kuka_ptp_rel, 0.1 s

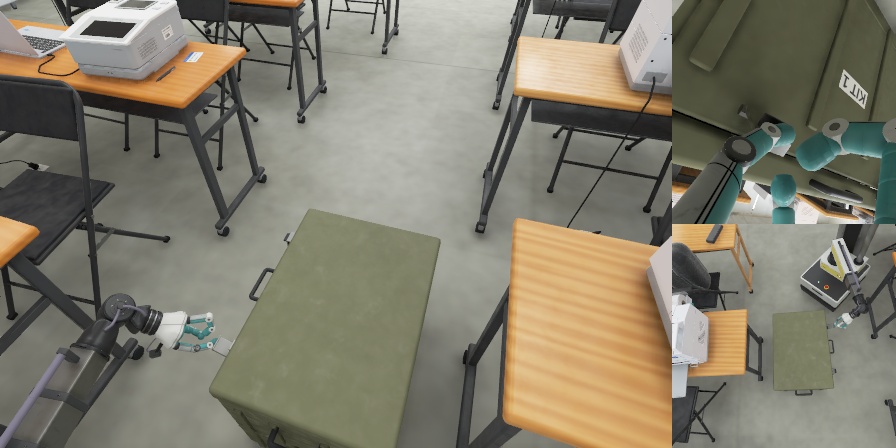R joints -54 68 73 -49 -83 -3, 555 389 421, 68 -34 -65, 48 88 4, 11, tips 0 2 145, 17 9 109, -17 9 108. Torso joints 101. Camera 690 -159 1352, 27 62 -74, 90 -43 -4

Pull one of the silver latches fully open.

GRIP(18.7)
